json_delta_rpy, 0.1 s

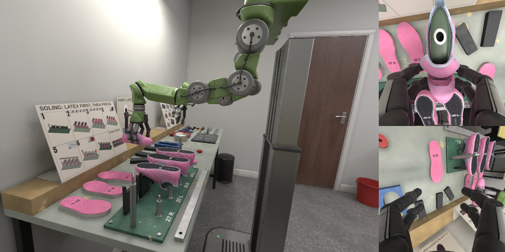R 478 -161 1045, 3 57 -82, 3 82 57, 78, tips 18 -47 146, 18 47 146, -18 47 146, -18 -47 146. L 582 164 972, 1 0 -100, -16 -99 0, 44, tips 18 26 146, 18 -34 146, -18 -35 146, -18 34 146. Base. Camera 130 948 1219, 23 -96 -18, -97 -24 5

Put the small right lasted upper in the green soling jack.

{"right": {"position": {"x": -3.3, "y": 12.8, "z": 4.7}, "rotation": {"roll": 5.6, "pitch": -0.3, "yaw": -0.4}}, "left": {"position": {"x": -2.8, "y": -3.7, "z": 4.1}, "rotation": {"roll": 0.0, "pitch": -0.1, "yaw": -8.1}, "grip": 0.23}}
